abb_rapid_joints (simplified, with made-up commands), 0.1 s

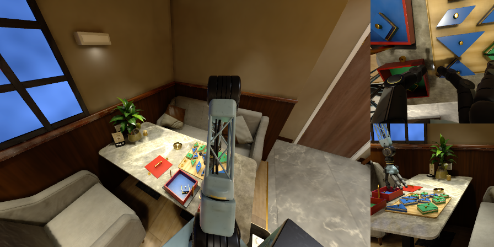R joints 44 36 -4 127 9 17 21, 396 -372 161, 0 1 -100, 23 -97 -1, 24, tips 0 -25 176, 30 125 157, 0 22 178, -30 125 157. Torso joints 599. Base. Camera 11 150 1021, 67 -50 -55, -60 -80 0
MoveAbsJ [44.4,36.2,-4.1,127.2,8.6,17.3,20.9], v10, fine, tool0;
g_MoveTo 24.4;
Set_thumb [0.0,-25.3,176.2];
Set_index [30.3,124.8,156.9];
Set_middle [0.0,22.5,177.8];
Set_ring [-30.3,124.8,156.8];
Set_torso [599.0];
Set_base [0.0,0.0,0.0];

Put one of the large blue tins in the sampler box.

MoveAbsJ [46.7,39.4,-8.4,121.8,15.5,19.8,29.4], v400, fine, tool0;
g_MoveTo 24.6;
Set_thumb [0.0,-25.1,176.3];
Set_index [30.3,124.5,157.3];
Set_middle [0.0,22.1,177.5];
Set_ring [-30.3,124.5,157.3];
